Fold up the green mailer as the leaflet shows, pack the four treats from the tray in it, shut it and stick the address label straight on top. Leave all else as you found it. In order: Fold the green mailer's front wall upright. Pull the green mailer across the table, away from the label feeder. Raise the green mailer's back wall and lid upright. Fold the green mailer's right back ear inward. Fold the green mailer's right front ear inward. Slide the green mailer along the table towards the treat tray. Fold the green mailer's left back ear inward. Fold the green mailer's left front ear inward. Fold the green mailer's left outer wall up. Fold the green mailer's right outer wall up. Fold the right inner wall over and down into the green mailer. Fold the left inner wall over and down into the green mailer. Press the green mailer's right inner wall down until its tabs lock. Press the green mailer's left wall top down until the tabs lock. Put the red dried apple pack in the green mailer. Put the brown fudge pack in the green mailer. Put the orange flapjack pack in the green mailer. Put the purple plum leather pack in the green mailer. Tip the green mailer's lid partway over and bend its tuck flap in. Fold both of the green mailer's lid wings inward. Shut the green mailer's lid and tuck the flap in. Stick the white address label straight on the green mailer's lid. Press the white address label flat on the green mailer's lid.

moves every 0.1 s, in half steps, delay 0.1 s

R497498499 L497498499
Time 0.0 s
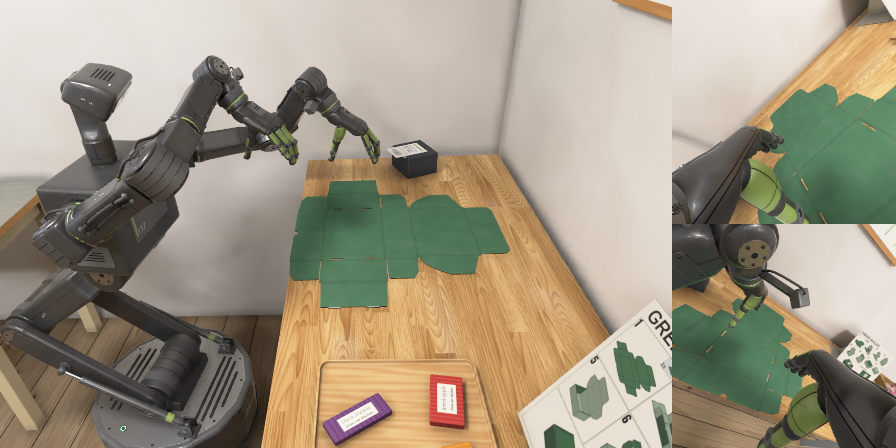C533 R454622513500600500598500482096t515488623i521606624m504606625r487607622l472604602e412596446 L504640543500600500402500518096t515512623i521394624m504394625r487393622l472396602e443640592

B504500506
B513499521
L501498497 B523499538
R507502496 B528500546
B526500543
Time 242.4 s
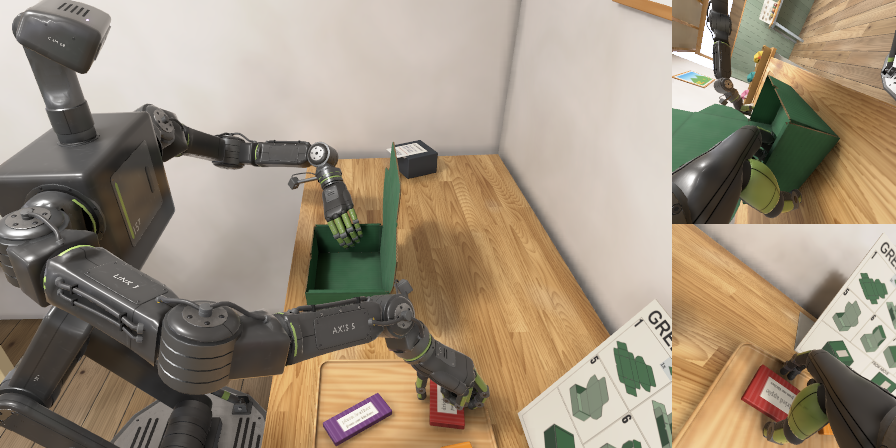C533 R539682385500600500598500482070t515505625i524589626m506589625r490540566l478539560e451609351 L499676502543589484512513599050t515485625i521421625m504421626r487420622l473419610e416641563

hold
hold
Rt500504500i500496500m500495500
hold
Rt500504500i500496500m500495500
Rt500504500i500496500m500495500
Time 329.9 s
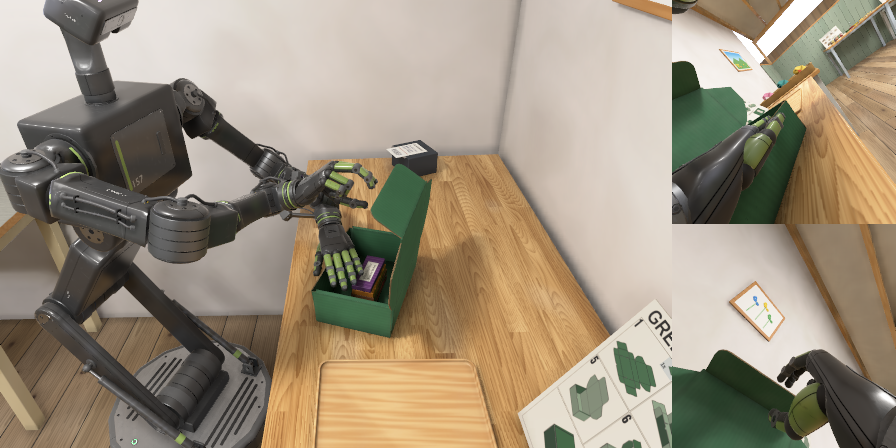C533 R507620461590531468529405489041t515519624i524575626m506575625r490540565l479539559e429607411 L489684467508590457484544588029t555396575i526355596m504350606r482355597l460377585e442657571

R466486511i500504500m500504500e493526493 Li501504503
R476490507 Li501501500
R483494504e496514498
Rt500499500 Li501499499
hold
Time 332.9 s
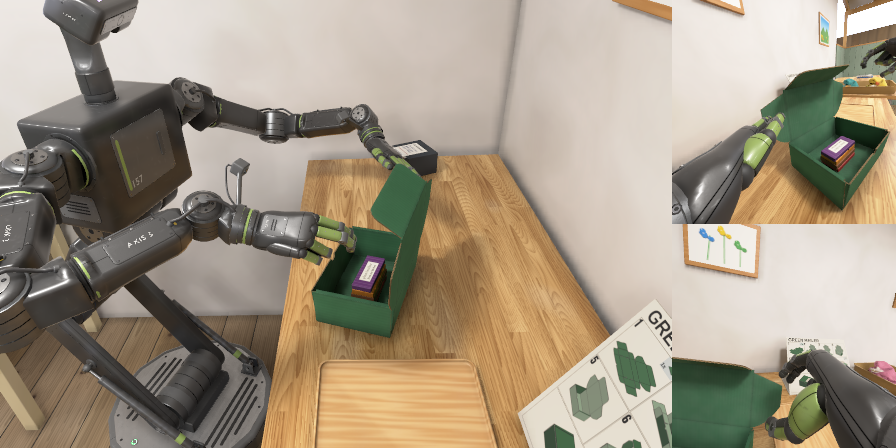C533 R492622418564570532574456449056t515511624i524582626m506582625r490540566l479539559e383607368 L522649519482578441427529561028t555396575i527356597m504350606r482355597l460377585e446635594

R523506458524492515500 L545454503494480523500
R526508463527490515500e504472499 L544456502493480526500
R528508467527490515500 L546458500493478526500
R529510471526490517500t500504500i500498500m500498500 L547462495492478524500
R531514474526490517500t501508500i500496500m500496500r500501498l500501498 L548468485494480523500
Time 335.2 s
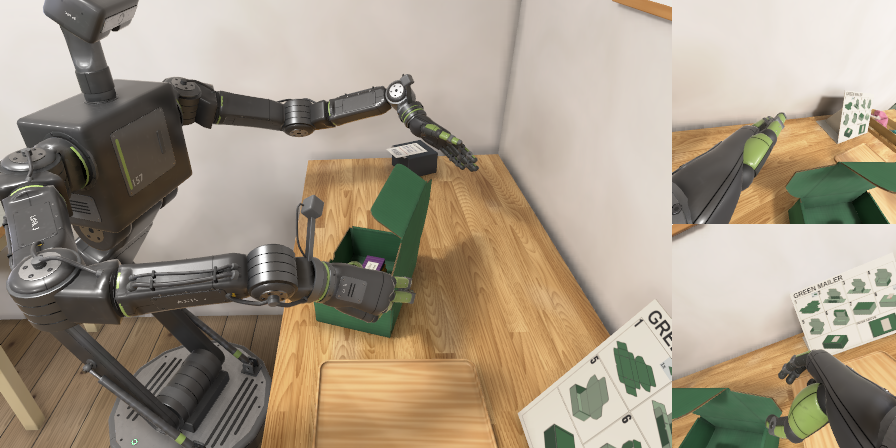C533 R512630403533558575589508455052t515513624i524580626m506581625r490540566l479539560e397604375 L550630507475558422403492525031t561400577i527359600m504350606r482356599l460376584e467621571

Lt480586546i498531521m502538518r507597486l515576503
Lt442587531m501534511r507577453l517574470
Lt449557513i499515507r504536451l507543456
Lt465531499l505511472
Lt486511497r500500492l504500490
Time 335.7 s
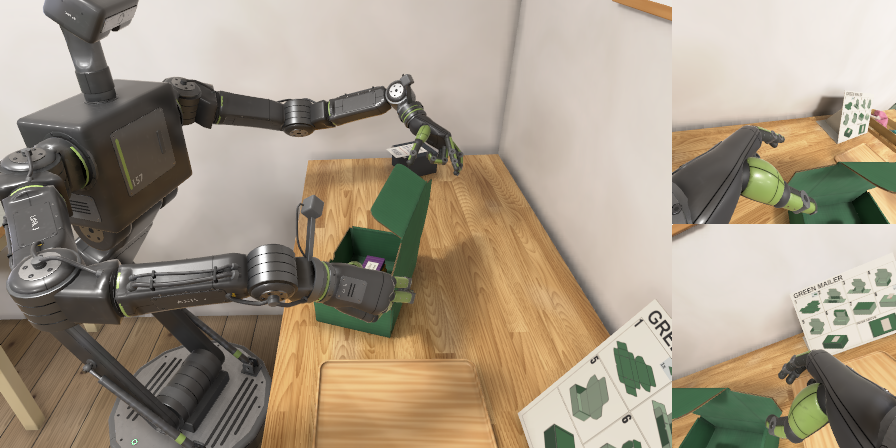C533 R512630403533558575589508455052t515513624i524580626m506581625r490540566l479539560e397604375 L550630507475558422403493525096t524505625i524395625m506393625r490460571l477462566e467621571

R497498502t500501500m500499500 L496498498t493497499i500504500m500505500l502500496
R498504508 L494502492t497494501i500503500m500505500
R500508514t500502500i500499500 L492508484t499489501i500507499m500511500
R504516524t500501500 L488516475t500487500i500505498m500513500
R507520529499500498500t500505500i500495500m500495500 L486522468t500488500m500512500
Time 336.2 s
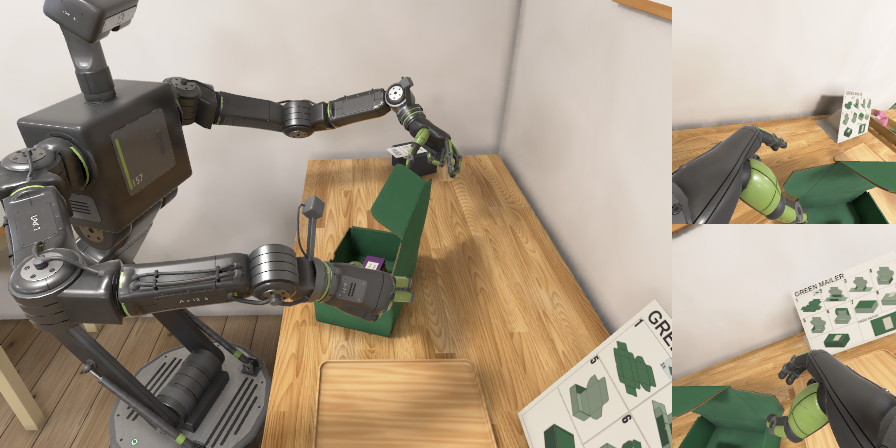C533 R512631405533558575589508455051t515514624i524580626m506580625r490540566l479539560e398604375 L549631504476558422403493525083t515502625i523406627m506402625r490460566l479461560e467622571

R510522532i500495500 L487522466t500490500i500508499m500512500
R510520529t500510500i500494500m500490500 L487522466t500488500i500512500m500512500
R507518524t500504500i500494500m500495500 L489518473t500488500i500513500m500512500
R504512517t500503500i500494500m500495500 L492510481t500490500i500512500m500512500
R499504510i500498500m500499500 L494504492t500491500i500512500m500512500
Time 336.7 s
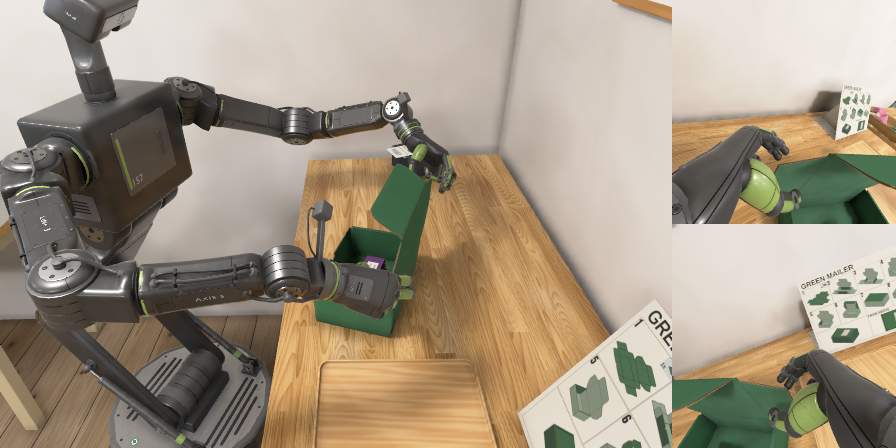C533 R515637413533558575589507455034t515522624i524572626m506571625r490540566l479539560e401606377 L546637496475558422403492525047t515483625i523421625m506421625r490460566l479461560e466626569

Rt500508499i499496499m500495499r500500499l500500499 Lt500499500i500501500m500501500
Rt500503500i500498500m500499500r500500499 Lt501487497i500507499m500506498r500500498l500499498
Rt500508499i500494499m500496499 Lt500499500i500501500m500501500r500500499l500499500
Rt500498500i501500500m500501500r500500501 Lt501487497i500509499m500509498r500500498l500499499
Ri500501500r500500501l500500501 L497496499t500502501i500501500m500501501r500500501l500500501
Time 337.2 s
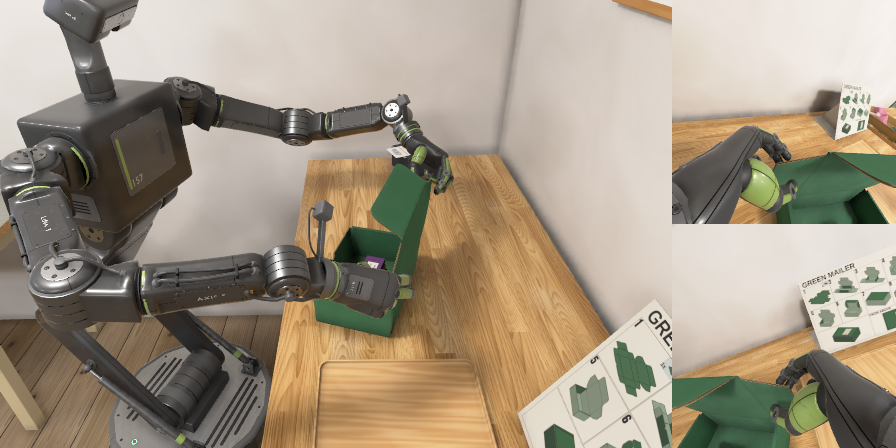C533 R515638413533558574589507455024t515528624i524566625m506567625r490540565l479539559e401607378 L546638495475558422403492525028t515474624i523430625m506430624r490460565l479461559e466627568

R498496501m500502501 Lt501490498i500505499m500504499r500500499l500500499
Lt499505502i500498501m500498502r500500501l500500501
Lm500498501
hold
Lt500503500
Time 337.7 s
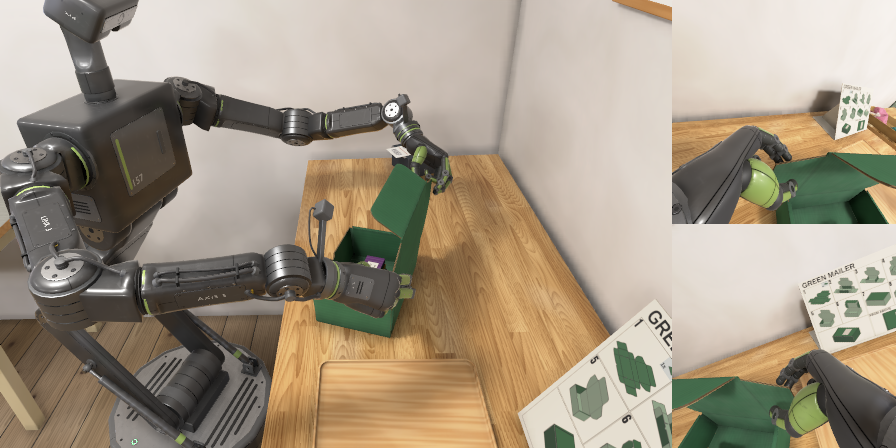C533 R516638413533558574589507455029t515525624i524568625m506569626r490540566l478539560e401606378 L546638495475558422403492525026t515473625i523432625m506432625r490460566l478461560e466627568

hold
Rt500504501i500495500m500494500 Lt500494500i500506500m500505500
Lt500495500
Rt500504500i500495500m500494500 Lt500495500i500506500m500505500
Rt500506500i500495500m500494500 Lt500495500i500506500m500505500
Ri500495500m500494500 Li500506500m500505500
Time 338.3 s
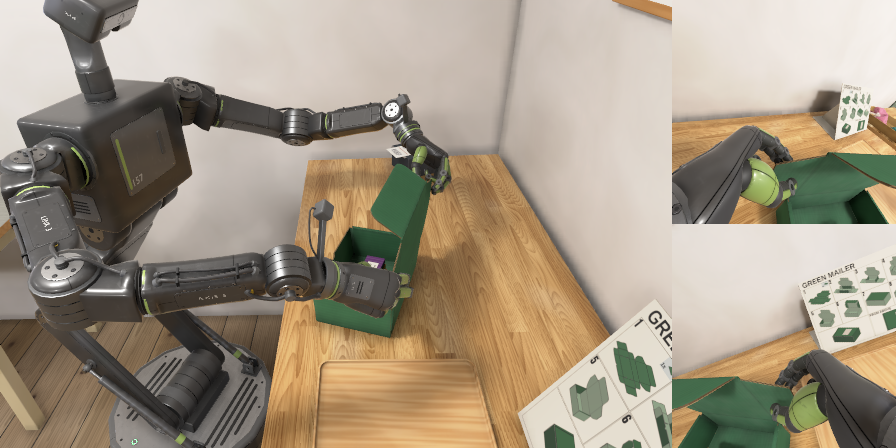C533 R516638413533558575589507455019t515529625i524563625m506563626r490540566l478539560e401606378 L546638495475558422403492525018t515470624i523438626m506436625r490460566l478461560e466627568

Rt500504500i500495500m500494500 Lt500496500i500506500m500505500
Rt500505500i500495500m500494500 Lt500495500i500506500m500505500
Rt499505500i500495500m500494500 Lt500495500i500506500m500505500
Rt499505500i500494500m500494499 Lt500495500i500506500m500506500
Rt500505500i500494500m500498499 Lt500495500m500506500
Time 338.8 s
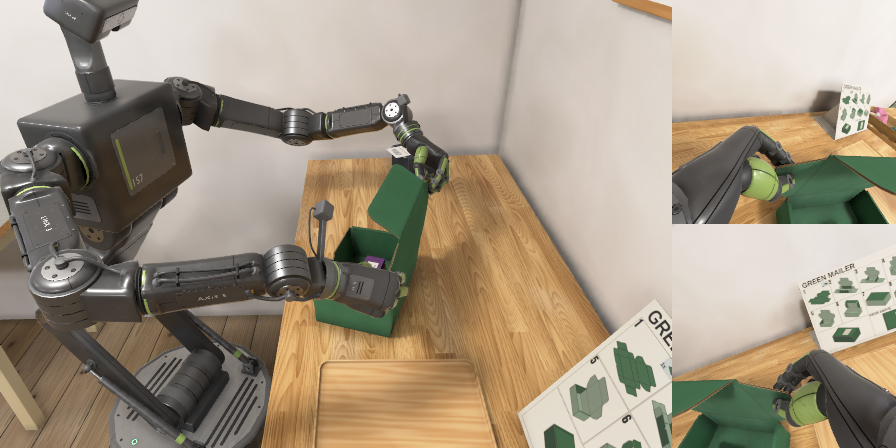C533 R516638413533558574589507455004t515536625i524555626m506554626r490540566l478539560e401606378 L546638495475558422403492525002t515463625i524446626m506444626r490460566l478461560e466627568

Rt500502499i500499499m500498499 Lt500498499i500503499m500501499
Rt502514495i498495497m499492496r500500498l501500498 Lt501485494i498508496m500506496r500500499l501500499
Rt503526488i497489494m498486492r500500497l501500497 Lt503473487i496514494m499511493r500500497l501500497
Rt505533483i496485493m498482490 Lt505465482i495517492m499515491
Rr500500497l501500497 Lt505467483i495518492r500500497
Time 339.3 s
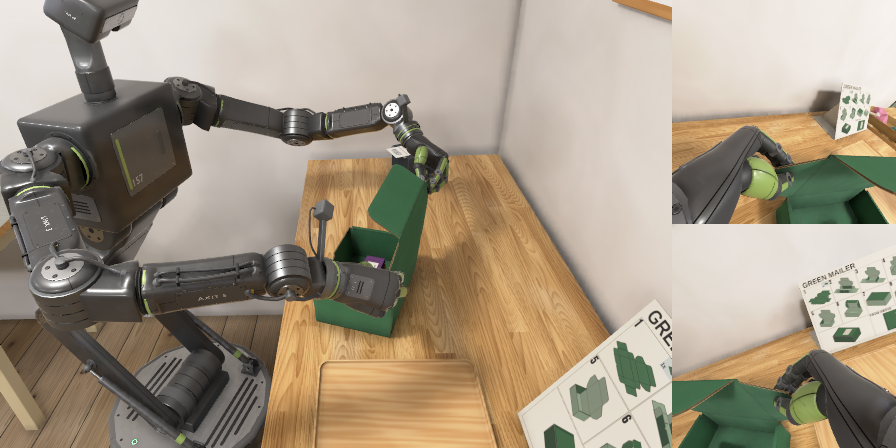C533 R516638414533558575589507455000t514539624i523551624m503552625r490540564l479539558e402606378 L546638495475558422403492525000t515460624i523448626m506446625r490460564l479460558e466627568

Rm502483490r500500497 Li495519491m500516491r500500497l500500498
Rt505531484l501500497 Li494518491l500500498
R496498498500506500500i501485493r500500497 L497498502502494499500m501515491r500500497l500500498
R494498499500512500500 L495498503502488499500r500500497l501499498
R493498500498518501500r500501497l500500498 L493498504502482499500
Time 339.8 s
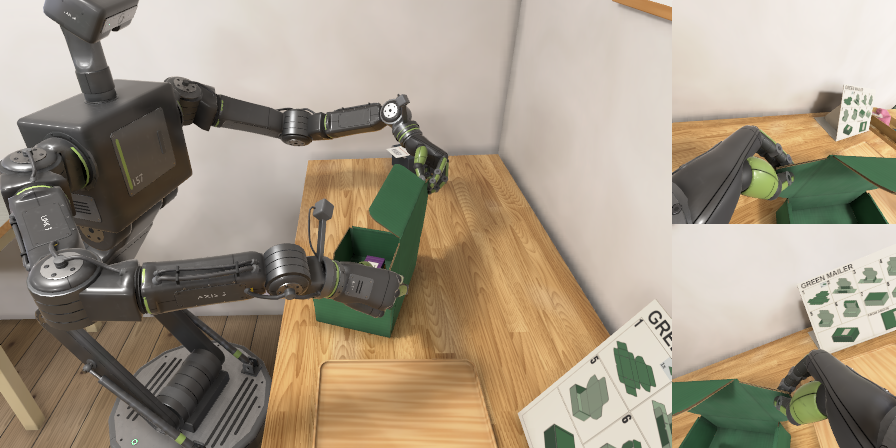C533 R516638414535558574588507453000t514540624i518551624m507552625r490540560l480539554e401606378 L546638495478558422403493522000t515460624i523449626m504447625r490460560l479460555e465627569

R491498501498524501500e496460493 L492498506502478499500t505467482r500499497l500499498
R489498502498526501500 L491498504502474499500e486506529
R489498502498526501500t504531483r500501498l500501499 L489498505502474499500
R489498502498526501500 L489498505502474499500r499499499l500499498
R489498502499526498500 L489498505502474499500
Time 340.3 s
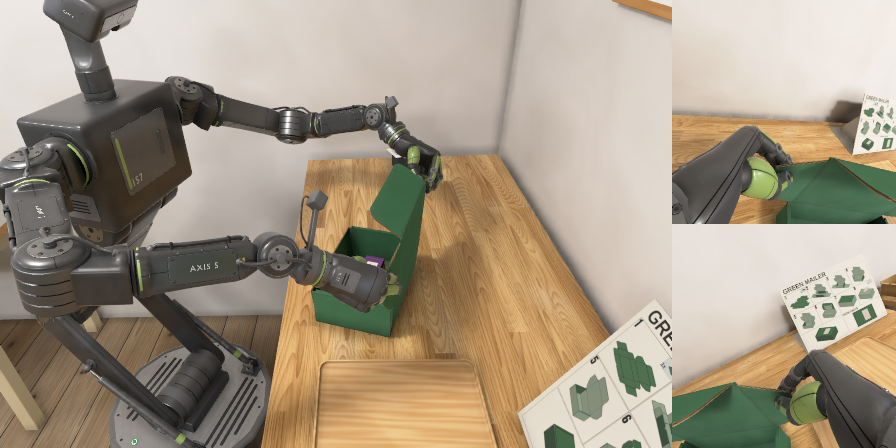C533 R515638414549559564576507435000t514540624i518551624m507552625r490541557l479540552e400598376 L545638496495559420400494501000t514459624i523449626m504446625r490459557l478459552e462629576

R488498503499526498500 L486496504502474499500
R486498504498526501500t504531484m497482489r499501499l500501499 L484498506502474499500t506468483m501517490r500498499
R484498506498526501500 L483498504502476499500
R483498507497526499500 L483496504502474499500
R484498508499526498500 L483496504502474499500
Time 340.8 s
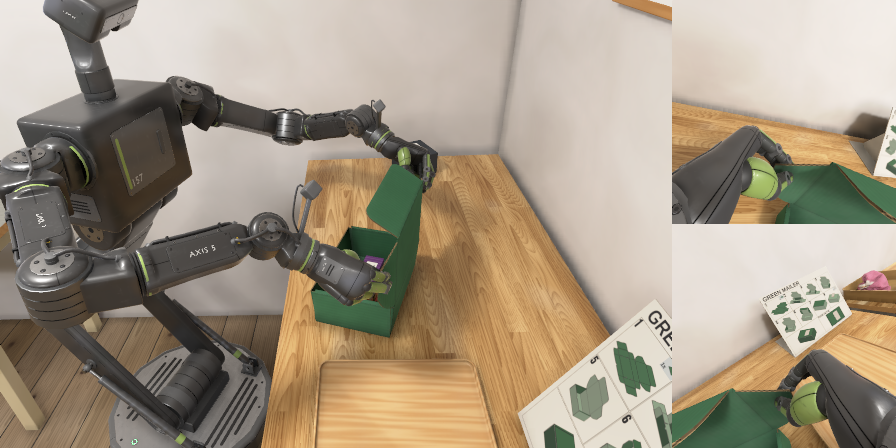C533 R512637415563560550559505419000t513539623i518550624m507553626r490542556l478541551e399604376 L542638496514560421402495479000t513459624i523450625m504445626r490457556l478458551e458631580

R485498510500526500500m497481487r500501500l500501500 L482496502502474499500
R485496510500526500500 L481496501499474498500
R486496512497524499500e522502514 L481498501499476498500m500519489
R486496514497524499500 L482498498502476499500
R486496514499524498500m498479487 L482496498502476499500e503510479
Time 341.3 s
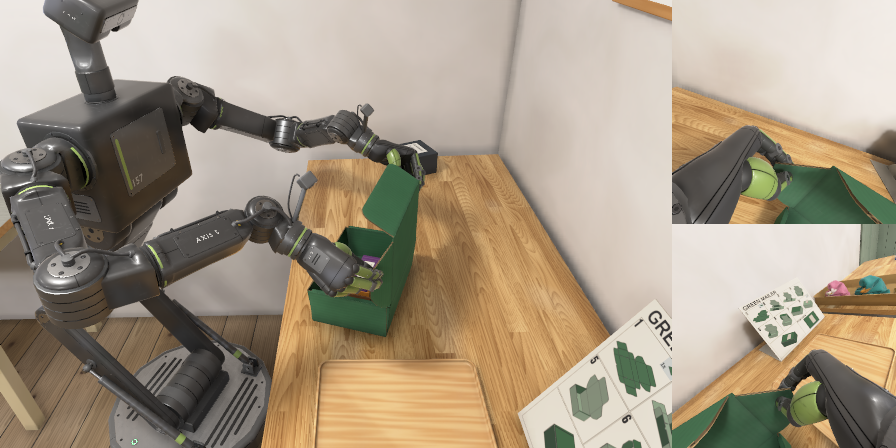C533 R509637417573560533539503408000t512540623i518551624m507554626r490543556l478542551e403606379 L539637497533560427410496457000t513459623i523450625m507444626r490457556l478458551e456636578

R489498512499520498500 L482496495501480497500
R492500510500514500500 L487496494501486497500t508469484
R496500508
L496496498500498500500
hold
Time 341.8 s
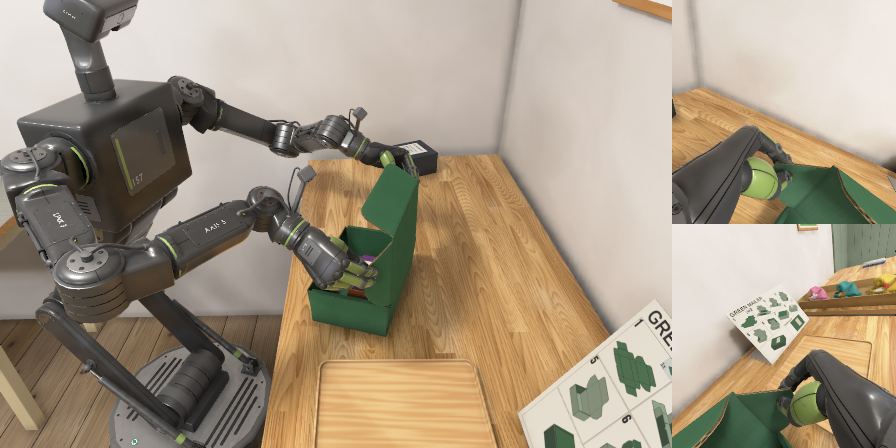C533 R508637419577560523526502404000t511540623i518551624m505554626r490543556l478542551e407607382 L536637497543560432416498445000t514459623i524449625m509445626r490457556l478458551e457639575

hold
R495498503500506500500 L493496497499494498500t509469484m496519488
R491498508499512498500 L489496498499488498500
R489498512499518498500 L482498498501482497500
R487498516499522498500t507529486m499478486 L477498498501476497500
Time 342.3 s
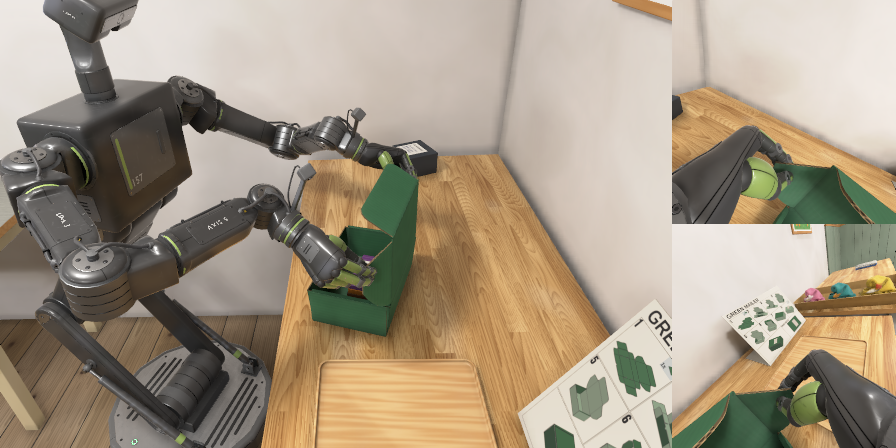C533 R507637419579559518521502402000t511540623i518551624m505554626r490543556l478542551e408608383 L535637497547560435420498440000t514459623i524449625m507444626r490457556l478458551e457639574

R486498519499524498500e530526533 L477498498501474497500
R485500520499524498500 L476496497501476497500
R486500522500520500500 L475498495501480497500
R487498523499514498500 L474500491499486498500
R488498525498510497500m499478485 L474500486499490498500e502506482
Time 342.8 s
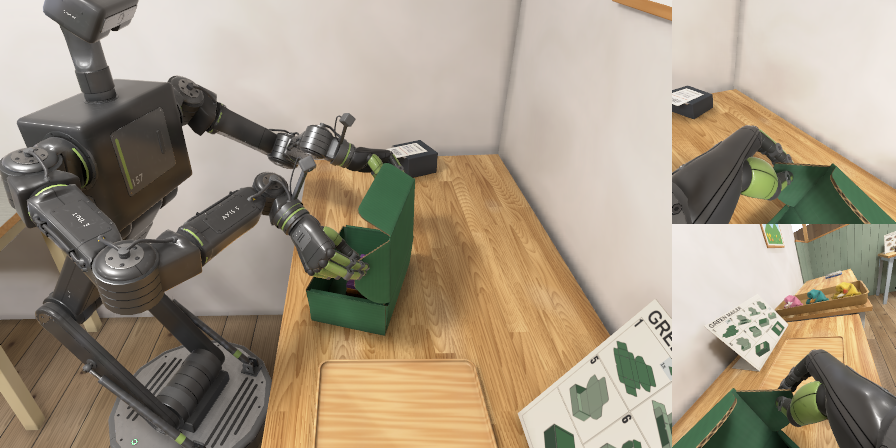C533 R504637424581558502502501400000t512540623i518551624m506553626r490543556l478542551e415612391 L530637496560559446433499426000t514459623i524449625m507445626r490457556l478458551e457643567

R489500527499508496500 L473500485499492496500
R490502528499506496500 L472500483498494494500
R491502526499504496500t505531485m499481488e512520521 L474502483t509469484i495519491
R495502521 L480502485498498497500
R496502515499502498500e504520514 L485500488
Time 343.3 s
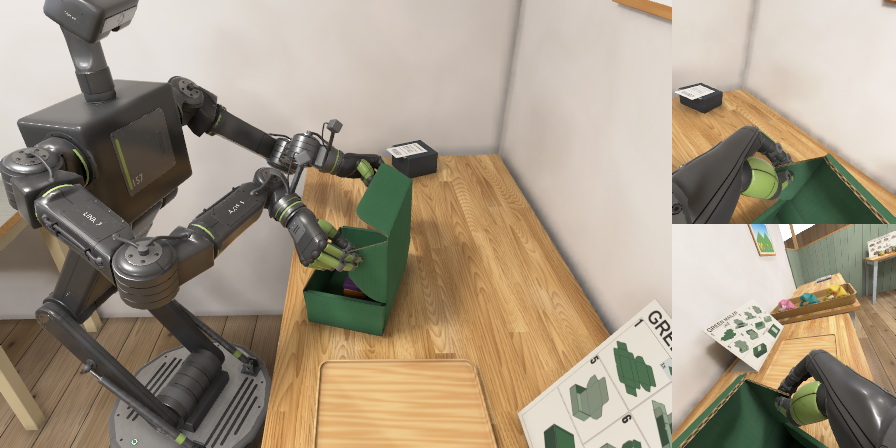C533 R501638430583555496496500400000t514539624i518551624m506550624r490543556l478542551e419615396 L525638493565556448438500422000t516459624i524448626m507447625r490457556l478458551e456646563

R497500509499500498500 L491500489i495521490m498517490
Rt503532484i502485492
R498500501
L496498498
Rt502532484i500487494
R498500504e497510502 L494498494
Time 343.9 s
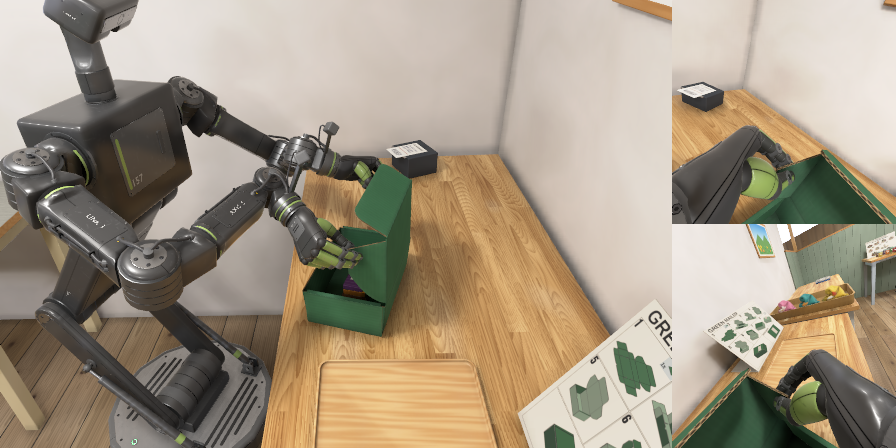C533 R501638431584555495495499400000t514539624i520551624m506550624r490543556l478542551e420618398 L524638492566555448438500421000t516459624i523447626m506448624r490457556l478458551e456646562

R496500505500496500500 L489498491502500499500
R496500508499494498500e493518500 L487500487501498497500m498515491
R494502509499492498500 L484500484499498498500
R492502510501492497500e492520498 L483500482499498498500
R495500511502492499500 L483498482
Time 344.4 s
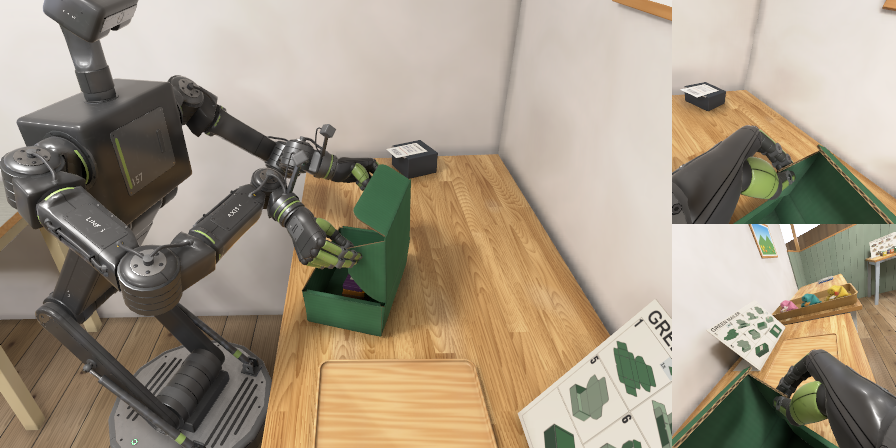C533 R501638432584554497498498400000t515539624i520552624m506550624r490543556l478542551e418621398 L522638491568554450440501420000t517460624i523447626m507448624r490457556l478458551e455647560

R495500511500492500500t500532484e493520500 L487498485500500500500
R497500509 L488498486500500500500
hold
Lt505467483m498514492
R500502507502494499500
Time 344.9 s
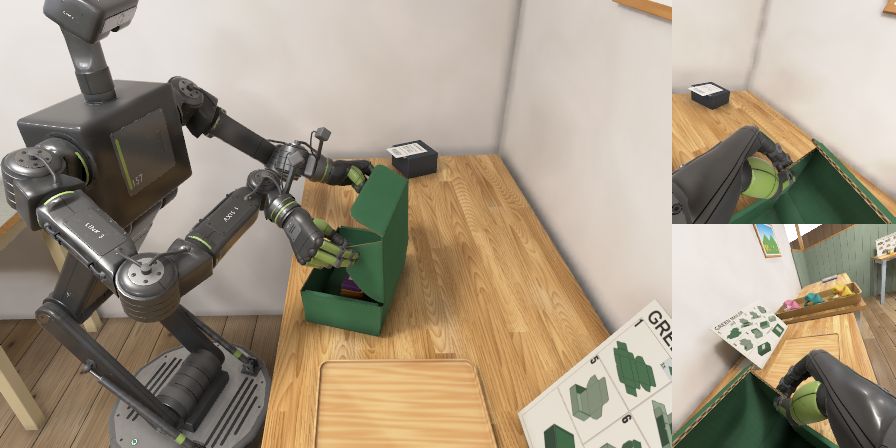C533 R500638433584553499500498400000t515539624i520552624m506551625r490543556l478542551e417624398 L520638489570553452442502418000t518460624i523447626m507448624r490457556l478458551e455648557

hold
Lt505467483i495522489m501511494
R498502508t499532483m499483489 L494500492
R495504511501496497500e493518504 L490502492498504497500
R489506512498496494500 L484504494496504493500t502467483i493521490m496514492
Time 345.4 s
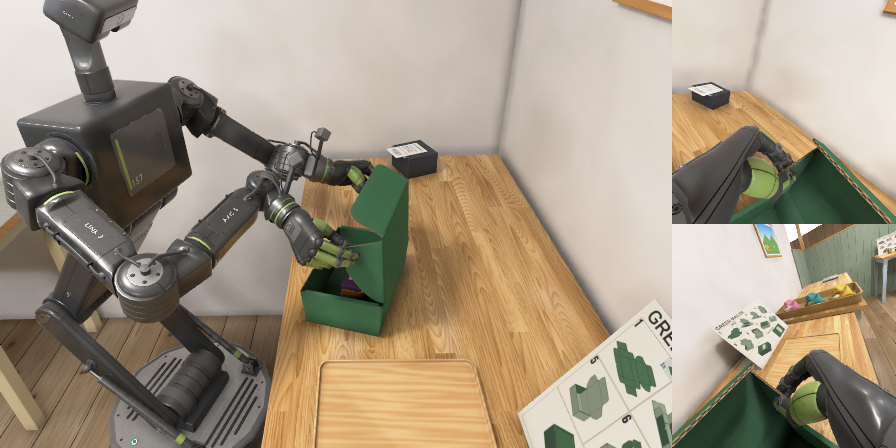C533 R500638433585553500501498400000t515539624i520552624m506551625r490543556l478542551e417624398 L520638489570553452442502418000t519461624i525447626m509448624r490457556l478458551e455648556

R483510514498498489500t499532483i500485493m499484490e489530505 L478508496496504491500
R478512514496498486500 L474510498494504487500
R477514516496498486500e483536507 L473512499494502484500t502467483m499512493
R478516514497496485500i499486494m498482489 L474514498494502484500
R480518513497496485500e479536505 L474514498496504486500m501510494
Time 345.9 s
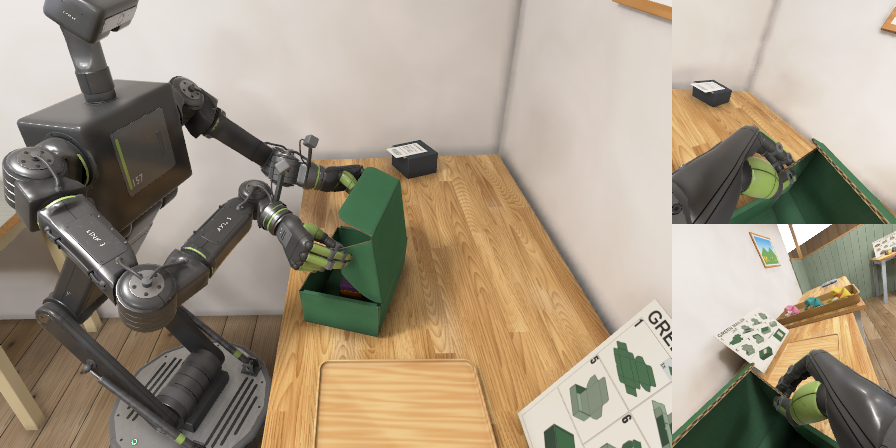C533 R496640434589545496499494400000t515539624i521553625m506551625r490543556l478542551e414631399 L516640490575544451444504418000t518460624i525446626m504450624r490457556l478458551e451652560

R480520513496496486500 L476516500496504486500m503507496
R480522513496496486500e480534506 L476518500496504486500t501467483i492523489m502508495
R482522512496496486500 L477516498496504486500i492522489m498511494
R486520512496496491500e480530506 L481514496496506491500e490504517
R492516510497496495500 L485512496497506492500
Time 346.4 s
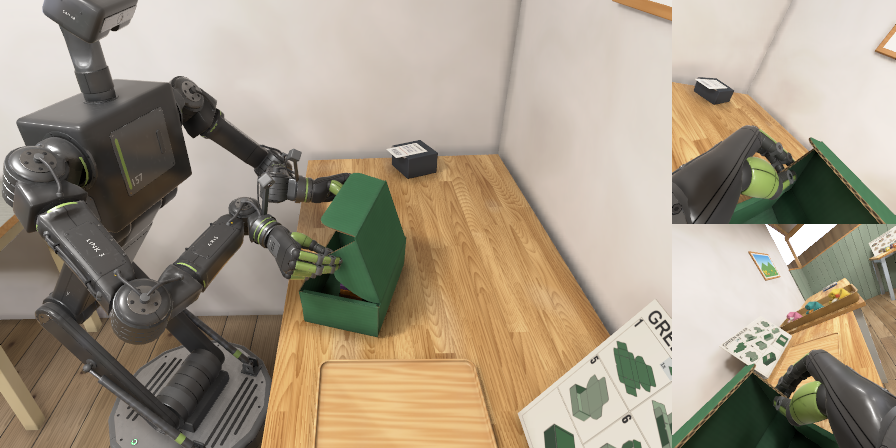C533 R491644436595532495497491400000t515539624i521553625m506551625r490543556l478542551e409639400 L511644491580532450445508417000t518460624i526446627m505449624r490457556l478458551e446655564

R496512508 Lt501467483m503508496
hold
Rt497532483 L496500493501504502500
Lt499468483i492524488
hold
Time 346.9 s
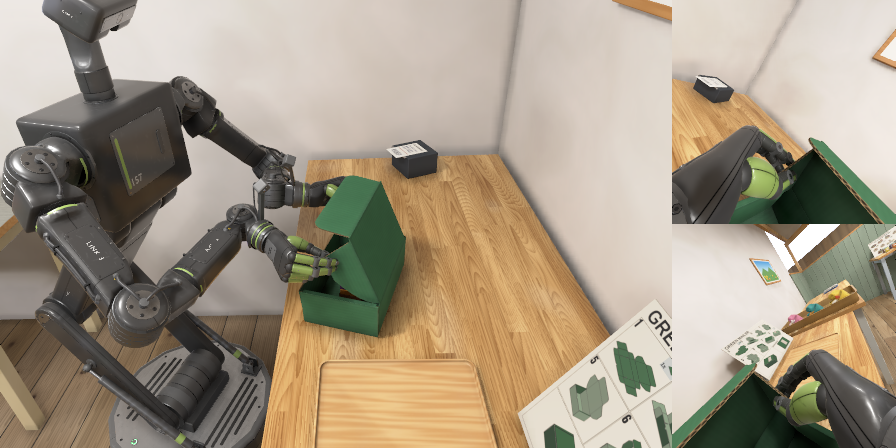C533 R489645437596528494497489401000t515539624i521553625m506552625r490543556l478542551e407642401 L510646492581528449445509417000t519460624i526446626m506449624r490457556l478458551e445656566

R499506506501494502500e494508502 L494500492
R497510507500494500500 L493504493499504498500
R493514507499496498500e484520506 L488508493499504496500
R489518509498496497500 L485512496499504496500
R486522512497496495500e478526507 L481516496498504494500
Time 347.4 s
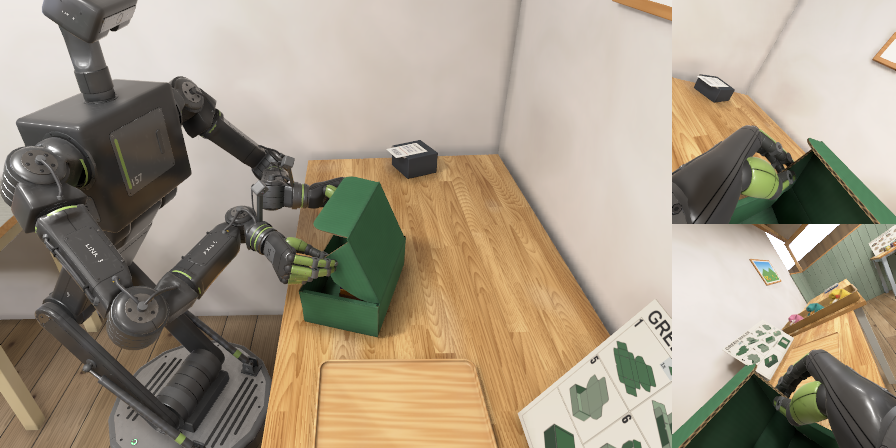C533 R489646437596527494497489401000t515539624i521553625m506552625r490543556l478542551e406644401 L509646492582527449445509417000t518460624i524446626m506449624r490457556l478458551e444656566

R486524512496496493500 L481518496497504492500
R486526512497494495500e476528507 L482518495498506494500
R489526509498494497500 L485518496501506494500
R488528508498494497500e474524505 L485520496501506494500t499468483i494523489
R491528508496494498500 L485522496499506496500
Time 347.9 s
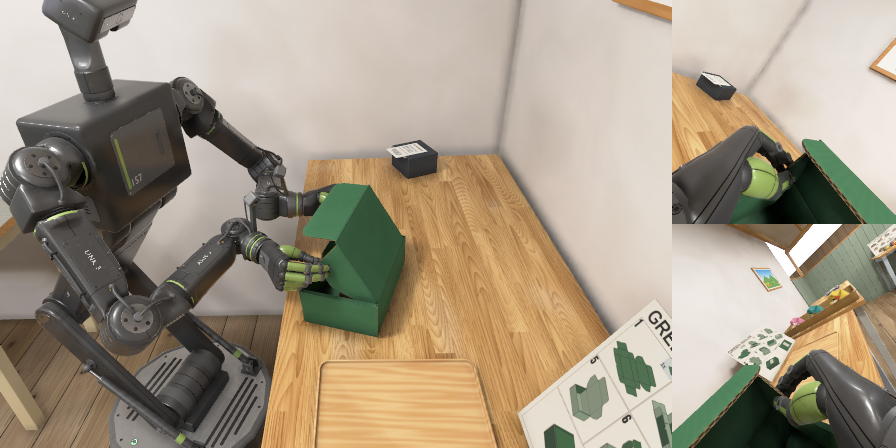C533 R485650438598519494496487401000t515539624i522553625m507552625r490543556l478542551e400651403 L505650493583520448446511417000t517460624i524446626m506448625r490457556l478458551e440658569

R493528507497494499500e476520507 L487522494499506496500
R496524508497494499500 L489518495501506497500
R497520507e483516507 L492514496
L496510493
hold
